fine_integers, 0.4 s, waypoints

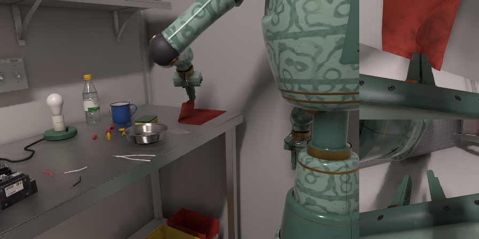R 210 -28 712, -1 0 -100, 71 71 -1, 30. L 433 347 993, 43 -24 -87, 49 87 1, 2. Camera -807 570 1212, 96 -13 -24, -15 -99 -7
21048,-2757,71212,-12022,-28958,58,3031,43296,34664,99348,6742,25461,-1700,188

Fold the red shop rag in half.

21049,-2745,71204,-12021,-28961,52,3031,39249,30793,96275,6791,25320,-1413,49
